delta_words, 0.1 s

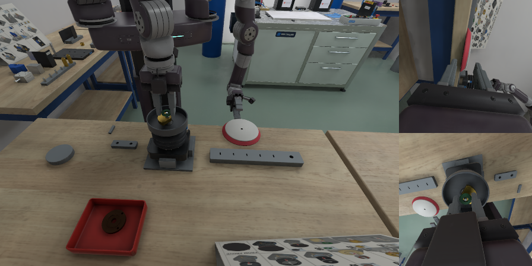R -90 312 430, 0 100 0, -100 0 5, 29. L 182 490 660, -5 0 -100, 0 -100 0, 40. Base. Camera 499, 1 68 73, 100 -2 0

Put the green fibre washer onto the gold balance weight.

R down 4 close 5 L right 0 B500500500
